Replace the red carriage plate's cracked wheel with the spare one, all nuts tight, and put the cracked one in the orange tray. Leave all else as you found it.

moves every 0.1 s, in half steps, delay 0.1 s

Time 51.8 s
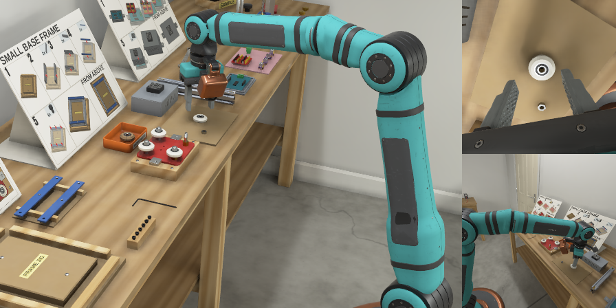C528 R493727735500600500592500539056

hold
R501500498
R504510502
R507524505
R507534505
R507536505
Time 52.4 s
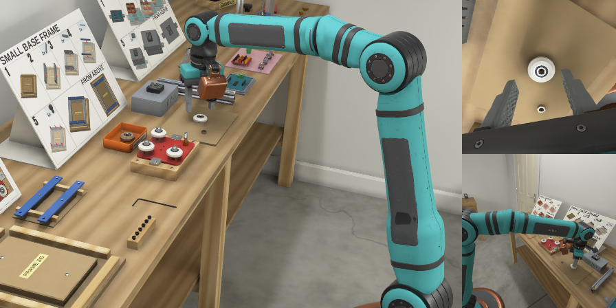C528 R493728736500600500592500539056

R504534502
R502530501
R501520498
hold
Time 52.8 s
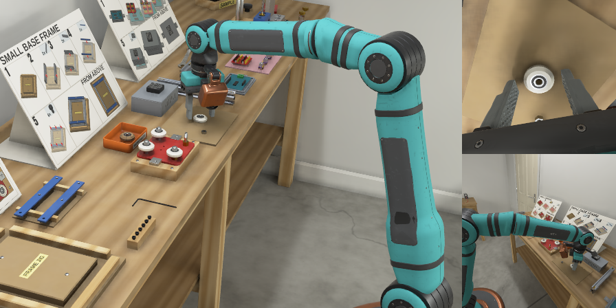C528 R494734737500600500592500539056

hold
hold
R501498498500502500476
hold
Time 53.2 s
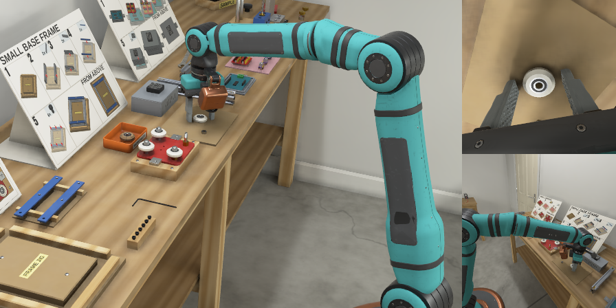C528 R494736736500600500592500539056

hold
hold
R501496498
R501482498
R501464498
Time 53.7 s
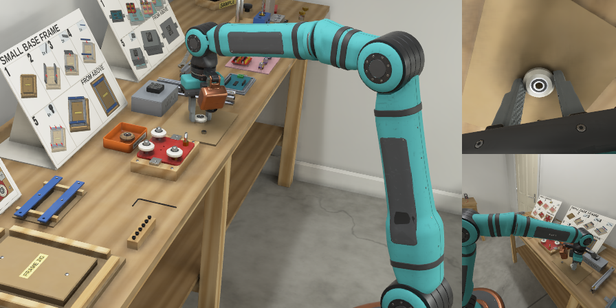C528 R494736736500600500593500538038

R502450496
R503444497
R501456498
hold
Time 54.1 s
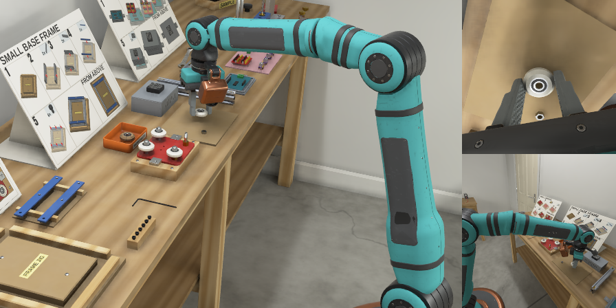C528 R494730736500600500593500538038

R501488498
hold
hold
R502476496
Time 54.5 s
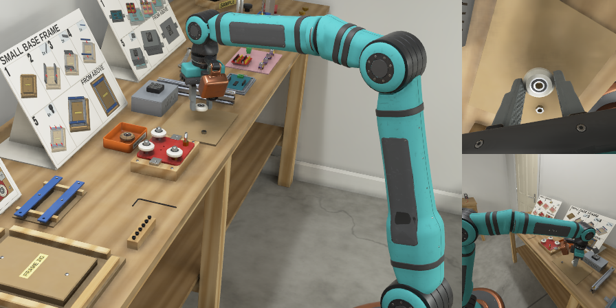C528 R494727736500600500593500538038

R500456494
R498432473
R495424448
R488436413
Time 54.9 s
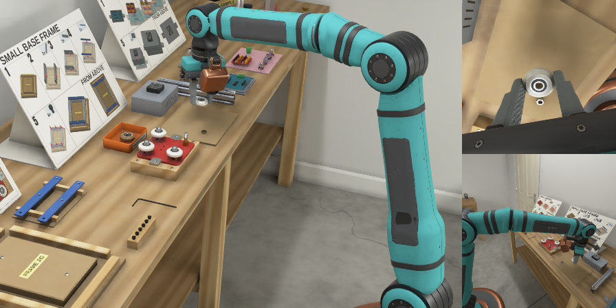C528 R494721735500600500593500538038

R485458384
R483480363
R482490354
R481496352500498500500
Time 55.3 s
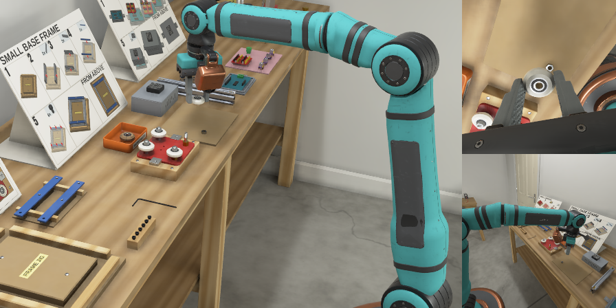C528 R491715718500600500593500538038

R481496352
R482500359
R484502372
R488512400
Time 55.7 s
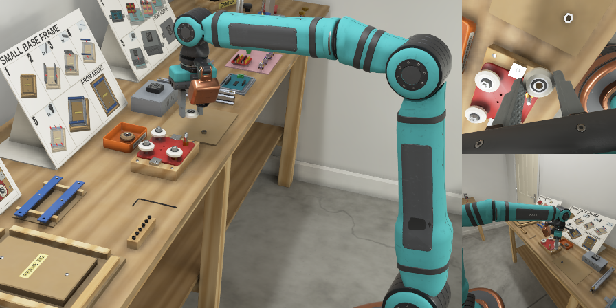C528 R488715696500600501592499539038

R493518428
R496518457
hold
hold
